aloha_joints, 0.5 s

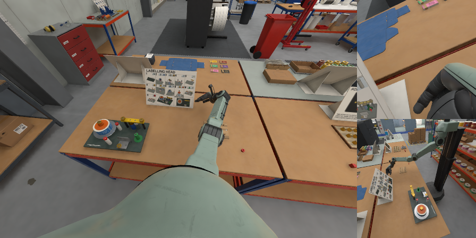R joints 18 50 40 40 -64 22, 866 -61 81, 10 79 -60, 86 -37 -35, 23, tips 19 27 149, 20 85 150, 8 53 89, -14 48 79. Torso joints 656. Base. Head 7 52. Camera 105 9 769, 61 8 -79, 12 -99 0
[0.310, 0.880, 0.702, 0.693, -1.116, 0.381, 0.20, 0.019, 0.027, 0.149, 0.020, 0.085, 0.150, 0.008, 0.053, 0.089, -0.014, 0.048, 0.079, 0.656, 0.000, 0.000, 0.000, 0.125, 0.906]

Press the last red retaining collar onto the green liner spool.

[0.307, 0.871, 0.712, 0.685, -1.111, 0.384, 0.20, 0.019, 0.027, 0.149, 0.019, 0.085, 0.150, 0.008, 0.052, 0.089, -0.014, 0.048, 0.080, 0.656, 0.000, 0.000, 0.001, 0.124, 0.907]
